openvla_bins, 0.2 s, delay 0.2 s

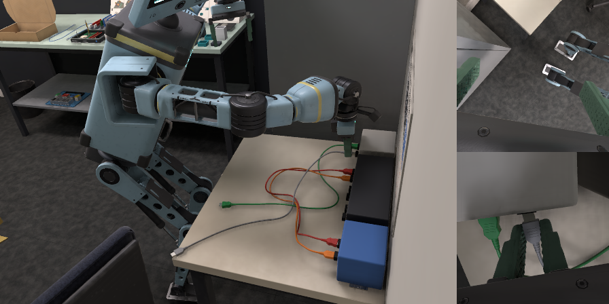R 371 -4 1292, 20 82 54, -27 57 -77, 17. L 15 -383 1430, 16 95 27, -98 19 -7, 110. Base. Camera 819, -11 -82 -56

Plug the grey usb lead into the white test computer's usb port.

130 129 129 128 132 128 0 128 128 128 128 128 128 255 128 128 128
